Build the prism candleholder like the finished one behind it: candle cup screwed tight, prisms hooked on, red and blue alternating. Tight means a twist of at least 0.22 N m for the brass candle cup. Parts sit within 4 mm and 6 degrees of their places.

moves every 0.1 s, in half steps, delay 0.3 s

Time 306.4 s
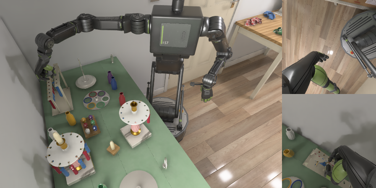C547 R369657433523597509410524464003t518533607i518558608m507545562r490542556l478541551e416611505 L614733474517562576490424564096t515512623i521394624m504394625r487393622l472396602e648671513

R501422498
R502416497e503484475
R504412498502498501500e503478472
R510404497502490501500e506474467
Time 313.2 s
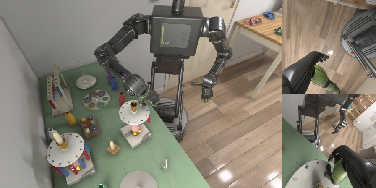C547 R505665387487599493581514557003t517533606i519558608m507545562r490543556l478541551e454621434 L614733474517562577490424564096t515512623i521394624m504394625r487393622l472396602e648672513

hold
hold
Rt500502499i501496499
Rt500501500i500499500
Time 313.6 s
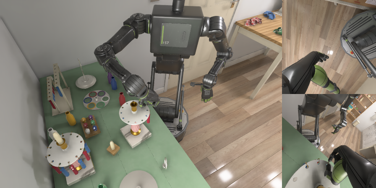C547 R505665387487599493581514557003t517534606i519559608m507545562r490543556l478541551e454621434 L614733474517562576490424564096t515512623i521394624m504394625r487393622l472396602e648671513

Rt500499500i500501500
Rt500496500i499503499
R500502503t500494500i499505499
Rt500493502i499507500m500499505r500498504l500499502
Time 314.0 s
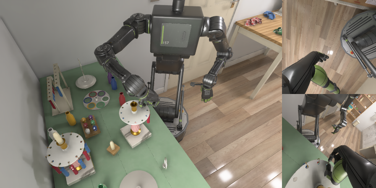C547 R505665387487599493581514557003t518534606i519559609m507545562r490543556l478541551e454621434 L614733474517562576490424564096t515512623i521394624m504394625r487393622l472396602e648671513

R499500502t500494502i500504500m500498507r500499504l500498505
Rt500495501i500502500m500499508r500498507l500499504
Rt500496501m500499507
R499494502m500500505r500500504l500500502
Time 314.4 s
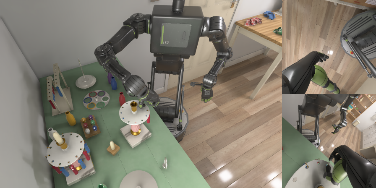C547 R505666387487599493581514557010t517529605i518564608m507545563r490542556l478541552e454621434 L614733474517562576490424564096t515512623i521394624m504394625r487393622l472396602e648671513

R500488503t500499501r500500502
R502482504t500502501r500500502
R502482504t500504500r500500502l501500502
Rr500500502
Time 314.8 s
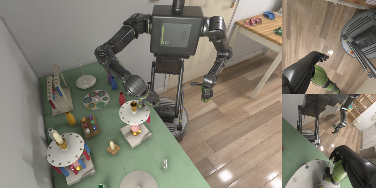C547 R505665387487599493581514557015t517525606i518566608m507543573r490540563l478540556e454621434 L614733474517562576490424564096t515512623i521394624m504394625r487393622l472396602e648671513

R500494503
Rl500500501
Rl500499501
hold
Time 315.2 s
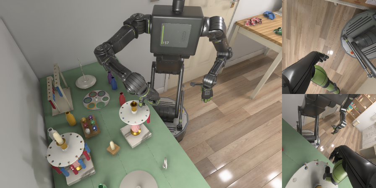C547 R505663388487599493581514556012t517527607i518566608m507543574r490541566l478540558e454620434 L614733474517562576490424564096t515512623i521394624m504394625r487393622l472396602e648671513

R496494502500504500500
R485482507500514500500
R471470513499524502500
R456464517499536502500
